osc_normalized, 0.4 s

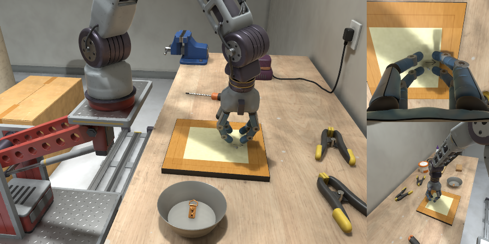R 708 -243 48, 0 19 -98, 100 3 1, 16, tips 18 -16 147, 18 16 147, -18 16 146, -18 -16 146. Camera 659 -970 478, -11 87 -48, 99 12 0

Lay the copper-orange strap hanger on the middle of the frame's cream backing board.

[-0.135, -0.405, 0.172, -0.117, -0.005, -0.022, 0.74, 0.000, 0.000, 0.000, 0.000, 0.000, 0.000, 0.000, 0.000, 0.000, 0.000, 0.000, 0.000]
